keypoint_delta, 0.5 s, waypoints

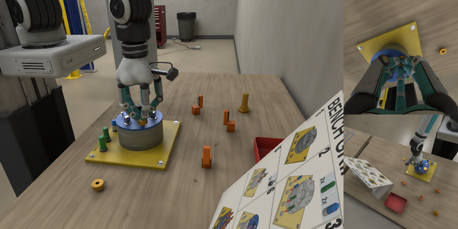R -87 272 541, 0 100 0, -100 0 -8, 12, tips 0 -14 146, 14 -4 147, 9 12 146, -8 11 147, -13 -4 146. Base. Camera 392, -2 46 89, 100 4 0

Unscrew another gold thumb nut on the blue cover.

R500507500494500490505500511t500500500i500499500m500500500r500500500l500500500
